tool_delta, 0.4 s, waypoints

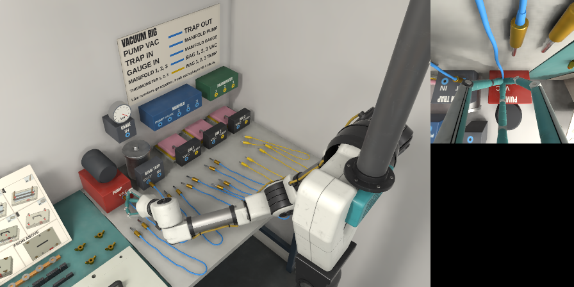R -321 1059 933, -59 52 62, -81 -42 -41, 0, tips 0 -4 198, 4 6 199, -5 4 199. Base. Camera 1101, 0 64 77, 100 0 0

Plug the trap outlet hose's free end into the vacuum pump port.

R503499502501501500525t500484502i513504500m488506501 B500500500
